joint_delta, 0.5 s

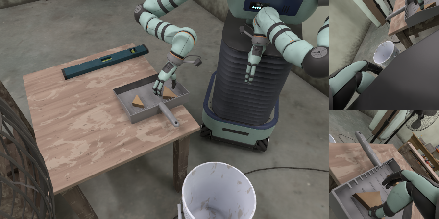R joints 19 61 -18 140 53 -118 125, 445 -316 592, 0 0 -100, 82 -57 0, 57, tips 13 5 105, 18 74 105, 4 75 105. L joints 98 8 -99 136 150 163 -106, 276 -20 614, -9 0 -100, -100 0 9, 81, tips 13 10 103, 18 -89 104, 3 -90 105. Torso joints 44. Camera 1125 -92 1262, -64 -22 -74, -30 95 -3

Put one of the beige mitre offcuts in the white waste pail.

R493489486506484493508501t500499500i500500500m500500500
